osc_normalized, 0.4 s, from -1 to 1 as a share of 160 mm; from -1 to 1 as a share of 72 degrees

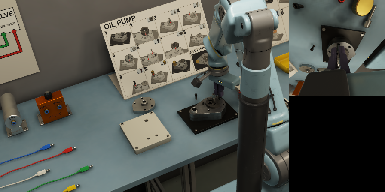R 456 -60 72, 0 0 -100, -94 -34 0, 6. Camera -518 540 972, 75 -25 -61, -40 -91 -12

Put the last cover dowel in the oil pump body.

[-0.004, 0.002, -0.046, 0.000, 0.000, 0.000, 1.00]
